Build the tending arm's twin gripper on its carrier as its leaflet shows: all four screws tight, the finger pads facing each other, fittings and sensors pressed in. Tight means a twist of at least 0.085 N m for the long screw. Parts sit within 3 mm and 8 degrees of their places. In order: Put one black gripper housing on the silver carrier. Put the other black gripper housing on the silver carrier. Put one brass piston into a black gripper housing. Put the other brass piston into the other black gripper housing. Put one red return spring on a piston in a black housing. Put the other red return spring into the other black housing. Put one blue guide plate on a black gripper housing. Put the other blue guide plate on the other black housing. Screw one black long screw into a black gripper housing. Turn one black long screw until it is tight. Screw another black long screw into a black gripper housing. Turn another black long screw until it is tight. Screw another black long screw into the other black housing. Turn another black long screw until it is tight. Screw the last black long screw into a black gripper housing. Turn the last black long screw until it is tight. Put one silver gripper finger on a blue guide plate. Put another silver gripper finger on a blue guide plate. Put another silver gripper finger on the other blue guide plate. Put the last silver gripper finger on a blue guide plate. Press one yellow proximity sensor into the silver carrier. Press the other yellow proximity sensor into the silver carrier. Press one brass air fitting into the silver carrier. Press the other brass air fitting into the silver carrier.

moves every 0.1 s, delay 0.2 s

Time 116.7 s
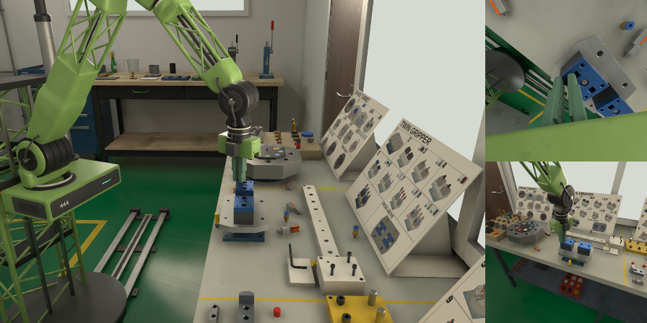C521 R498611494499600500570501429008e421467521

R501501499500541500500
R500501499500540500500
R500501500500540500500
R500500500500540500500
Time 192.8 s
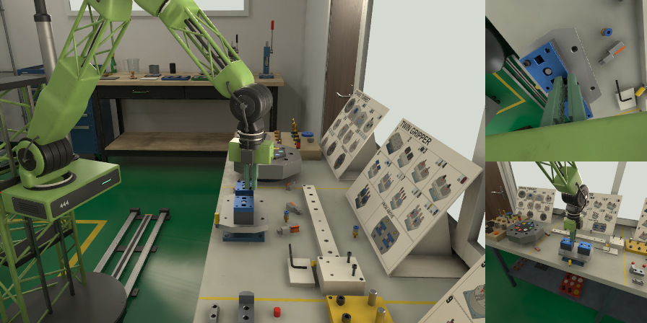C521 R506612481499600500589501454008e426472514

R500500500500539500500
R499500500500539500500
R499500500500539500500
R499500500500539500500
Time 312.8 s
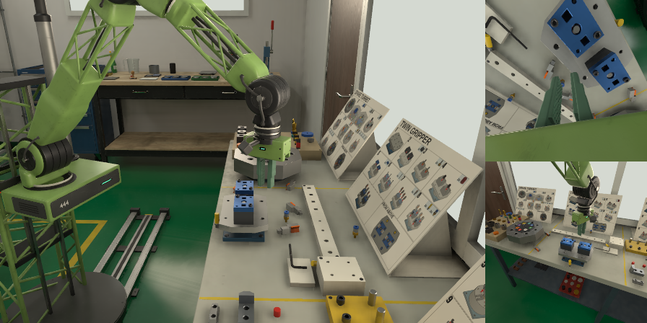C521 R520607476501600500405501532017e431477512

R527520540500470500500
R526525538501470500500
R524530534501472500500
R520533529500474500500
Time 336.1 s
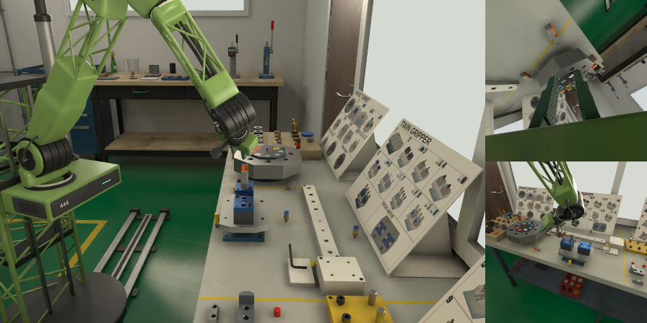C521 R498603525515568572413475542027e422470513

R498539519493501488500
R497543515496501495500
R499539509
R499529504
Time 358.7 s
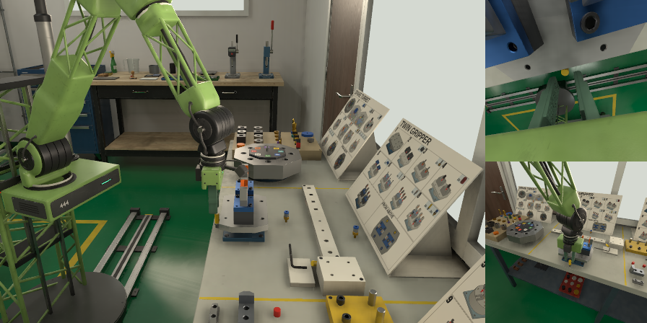C521 R482625476499600501498501400027e419470508

R501515500
R501513500
R501511500
R500508500
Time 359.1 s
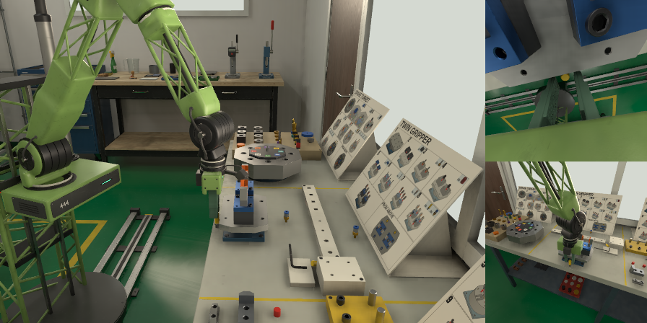C521 R483631476500600500498500400027e423472506

hold
hold
hold
R500500500500500500480
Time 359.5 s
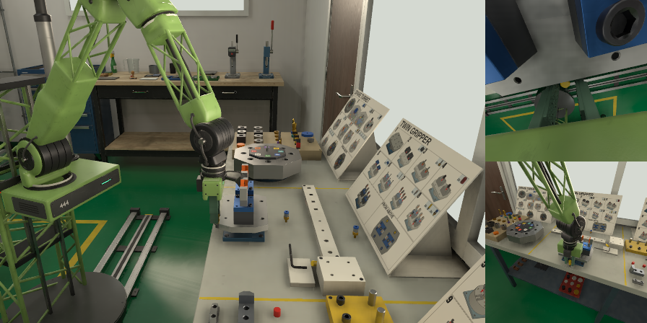C521 R483633476500600500498500400027e424474505

hold
hold
hold
hold
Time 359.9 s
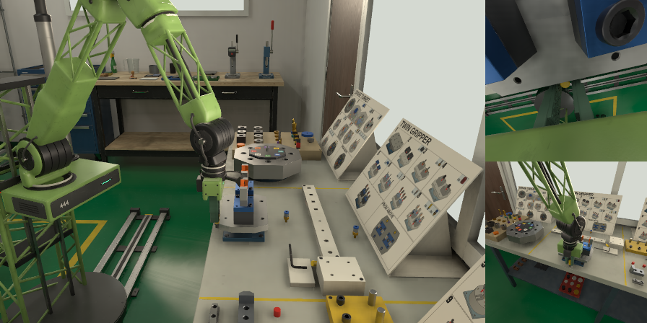C521 R483633476500600500498500400012e424474505

hold
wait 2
R500498500
R500489500
R500477500
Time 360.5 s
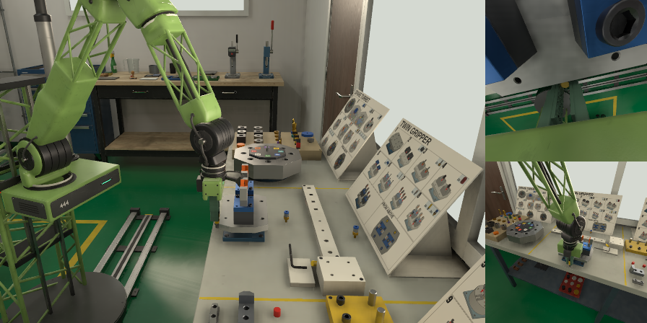C521 R483632476500600500498500400011e424473506

R501464501
R503454501
R505447501
R509443500
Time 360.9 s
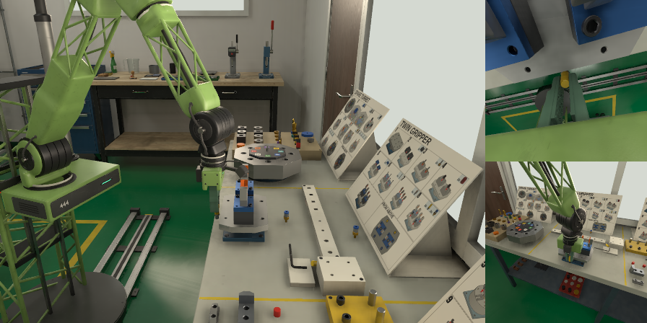C521 R483621476500600500498500400011e415466510

R514444502
R519447505
R528453509
R537463512
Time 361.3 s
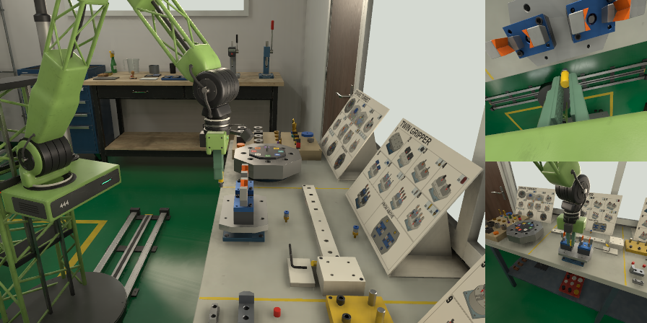C521 R488596477500600500498500400011e406459517

R543490514501499500500
R543517514
R535538511
R523548508
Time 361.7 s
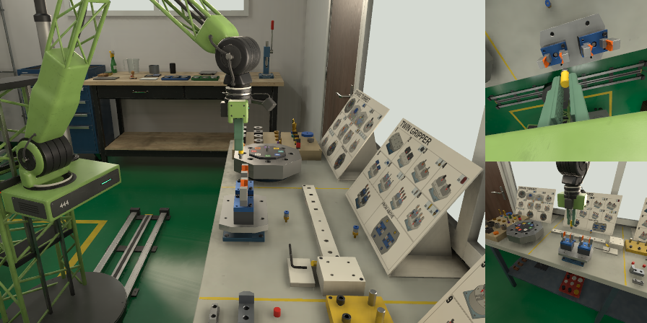C521 R504585482499600501499501400011e414463520

R513551505
R507549503
R503539502
R501528501500500500500
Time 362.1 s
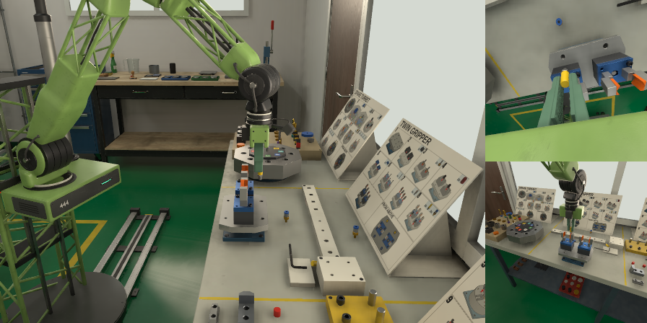C521 R513606485499600501499501400011e428473517

R500515501
hold
hold
hold
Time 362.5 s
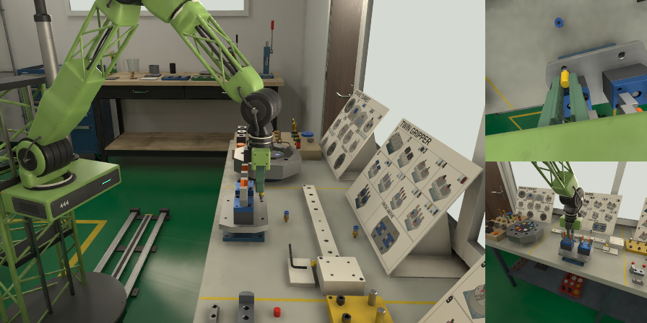C521 R514616486499600501499501400011e432476516

R500500500500500500505
R500501500
R500503501500500501500
R500505501
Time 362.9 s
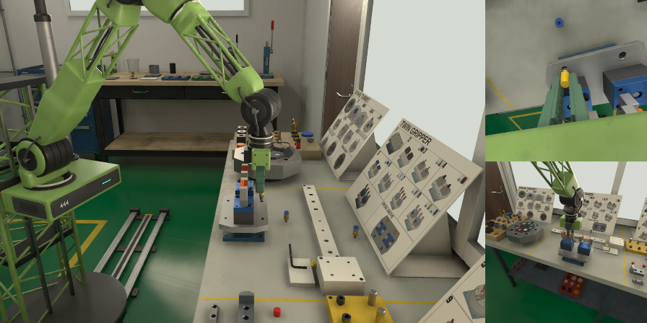C521 R514616486499600501499501400012e432476516

R500506500
R500505500
R500506500
R500506500
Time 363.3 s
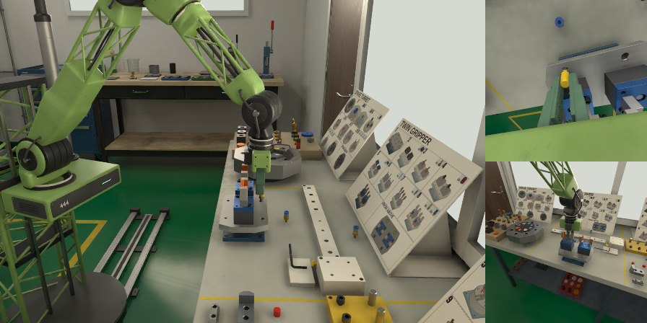C521 R514618486498600501499501400012e433477516

R501506500
R501505500
hold
R501504499
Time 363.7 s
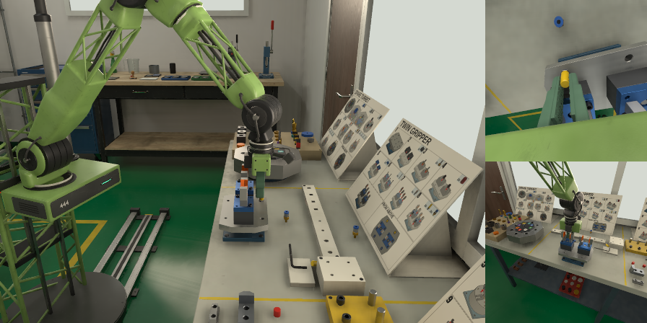C521 R514620486499600501499501400012e434478515

hold
hold
R501502500
R501500500
hold
hold
R501499500
hold
hold
R500500500
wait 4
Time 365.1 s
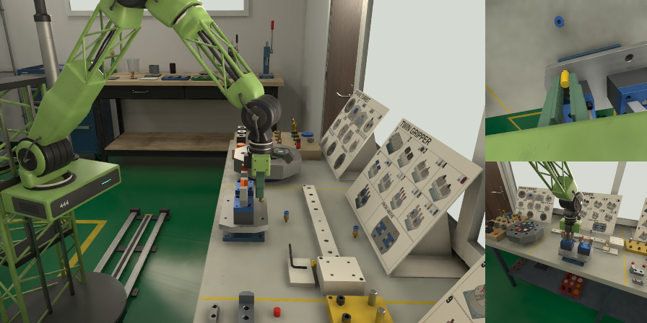C521 R514620486499600501499501400012e434478515

hold
hold
hold
R500500500500500500540
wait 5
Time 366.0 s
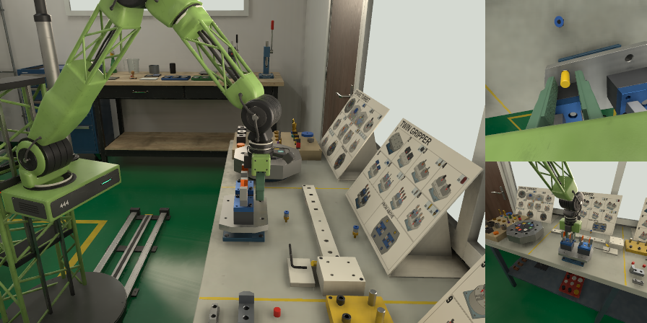C521 R514620486499600501499501400045e434478515

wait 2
R500497500
R501486500
R502476499500503500500
R506477490500513502500
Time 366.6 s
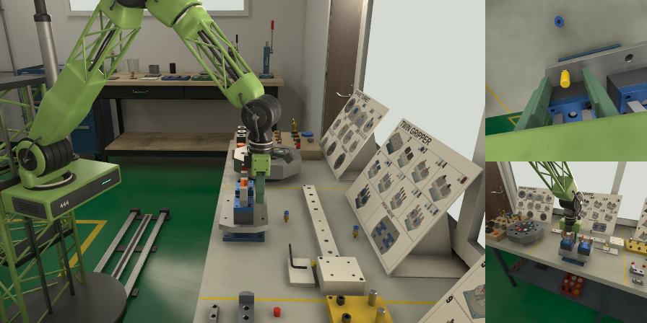C521 R514619486499600501499501400052e433477516

R512484480499523503500
R519492468499529504500
R523495461499530504500
R525501458498530504500
